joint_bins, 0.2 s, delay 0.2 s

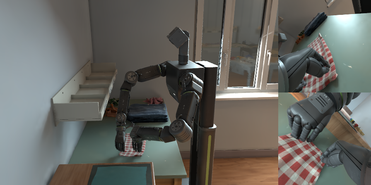R joints 86 -6 -144 69 2 8 98, 478 100 29, 0 0 -100, 18 98 0, 0, tips 12 41 103, 18 45 106, 3 42 105, -10 38 102, -23 40 92. L joints 36 49 -69 102 86 -55 -64, 374 131 29, 0 0 -100, 18 98 0, 0, tips 12 -34 103, 19 -39 104, 3 -38 104, -11 -38 103, -24 -40 92. Torso joints 771. Base. Camera 601 1492 867, -16 -94 -31, -98 18 -2

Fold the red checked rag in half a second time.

129 128 128 129 128 127 128 0 128 128 128 128 129 128 128 128 128 128 128 128 128 128 128 128 128 128 128 128 128 128 0 128 128 128 128 128 128 128 128 128 128 128 128 128 128 128 128 128 128 128
